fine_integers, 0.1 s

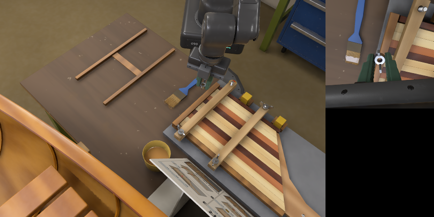R 474 -33 103, 0 -1 -100, 29 96 -1, 18. Base. Camera 1040 -97 846, -52 -6 -85, -14 99 2
47386,-3318,10349,4592,31045,-180,1782,0,0,0

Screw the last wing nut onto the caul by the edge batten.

45033,1573,10301,-185,31460,-36,0,-15,-12,-1
